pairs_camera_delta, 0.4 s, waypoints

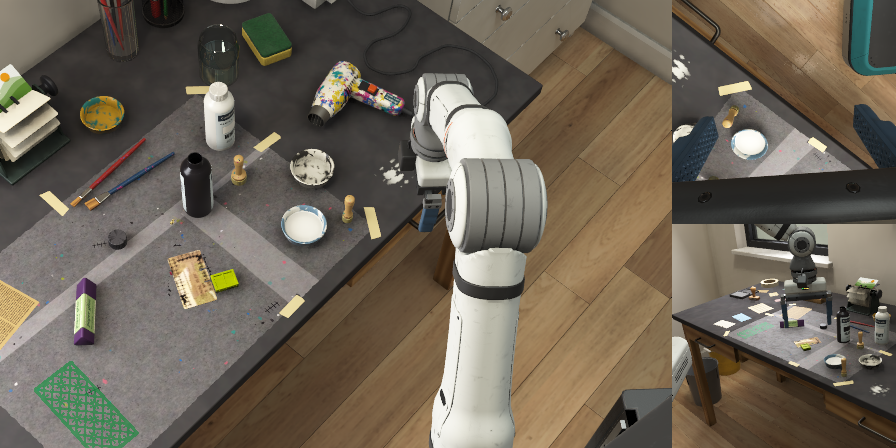R 131 -49 1707, -6 53 84, 7 85 -53, 110. Camera 2415, 6 -53 -84

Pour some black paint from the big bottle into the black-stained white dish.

position x=-11 y=-1 z=+1 rotation rx=+0.6 ry=+0.6 rz=-0.9 grip=-20
